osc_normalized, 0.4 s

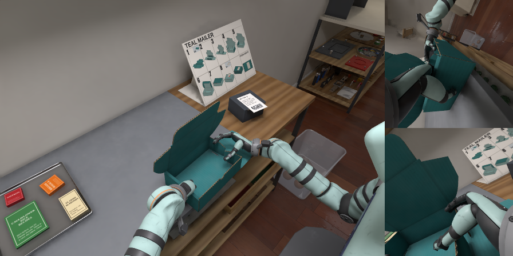R 530 -154 922, 39 91 -17, 92 -38 9, 61, tips 4 -10 102, 17 60 105, 7 67 106. L 502 54 877, 42 -7 -90, -5 99 -10, 4, tips 13 -33 102, 17 -49 104, 3 -50 104. Base. Camera 170 332 1575, 52 -51 -68, -70 -72 0

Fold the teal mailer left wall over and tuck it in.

[0.000, 0.000, 0.000, 0.000, 0.000, 0.000, -0.49, 0.000, 0.000, 0.000, 0.000, 0.000, 0.000, 0.000, 0.000, 0.000, 0.002, 0.000, -0.016, 0.000, 0.000, 0.000, 1.00, -0.007, 0.049, 0.024, 0.002, -0.026, 0.018, -0.002, -0.013, 0.008, 0.000, 0.000, 0.000]
